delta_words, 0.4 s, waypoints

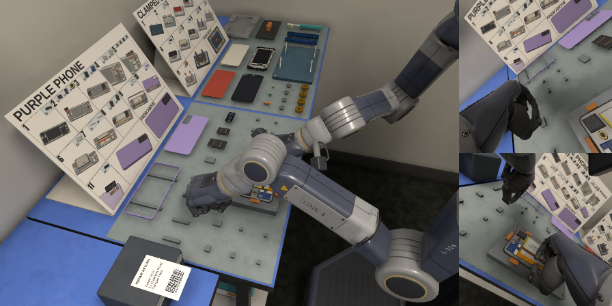R 87 615 530, -6 100 2, -96 -6 28, 2, tips 17 33 106, 19 57 107, 7 44 68, -10 41 61, -21 40 55. L -59 601 427, 0 100 0, 95 0 -31, 0, tips 18 -40 106, 19 -51 107, 7 -44 64, -10 -43 57, -22 -41 52. Base. Camera 636, -2 71 71, 100 3 0

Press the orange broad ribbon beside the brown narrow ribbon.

R up 5 away 1 open 1i499502500m500500502r500500502l500500503 L right 0t500496498i501503498m500500500r500500500l501501501 B500500500
